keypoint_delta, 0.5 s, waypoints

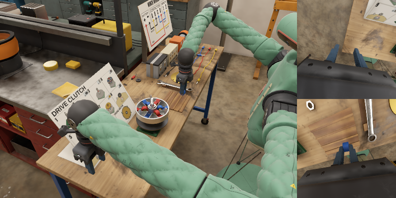R 181 736 1024, 0 100 0, 54 0 84, 17. L -179 609 447, 0 100 0, 44 0 90, 46. Base. Camera 807, -1 61 79, 100 2 0

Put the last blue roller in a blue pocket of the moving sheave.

R438441423504499520496500482 L499501499500500500500500500 B500500500
